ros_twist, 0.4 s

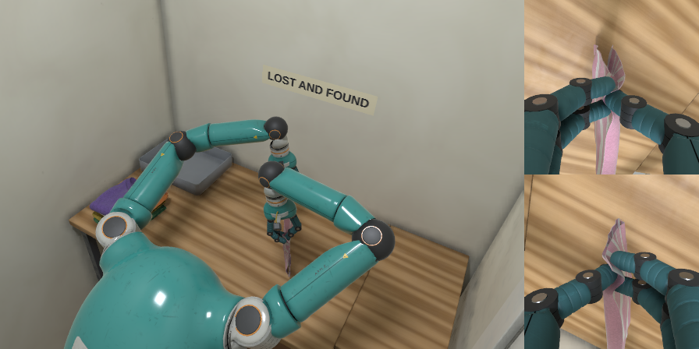R 394 -127 1001, 12 -19 -97, -50 84 -23, 0, tips 0 -4 142, 12 7 144, -12 6 144. L 582 -14 1001, 11 -19 -98, 50 -84 22, 0, tips 0 3 142, 12 -5 144, -12 -7 145. Base. Camera -332 -502 1885, 65 42 -63, 57 -82 4

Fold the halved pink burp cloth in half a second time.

right_twist: {linear: {x: -0.031, y: 0.010, z: 0.000}, angular: {x: -0.13, y: -0.04, z: -0.56}}
right_gripper: {position: 0.000}
right_thumb: {thumb_x: 0.000, thumb_y: 0.000, thumb_z: 0.000}
right_index: {index_x: 0.000, index_y: 0.000, index_z: 0.000}
right_middle: {middle_x: 0.000, middle_y: 0.000, middle_z: 0.000}
left_twist: {linear: {x: 0.018, y: -0.099, z: -0.001}, angular: {x: -0.16, y: -0.05, z: -0.56}}
left_gripper: {position: 0.000}
left_thumb: {thumb_x: 0.000, thumb_y: 0.000, thumb_z: 0.000}
left_index: {index_x: 0.000, index_y: 0.000, index_z: 0.000}
left_middle: {middle_x: 0.000, middle_y: 0.000, middle_z: 0.000}
cmd_vel: {linear: {x: 0.000, y: 0.000}, angular: {z: 0.000}}
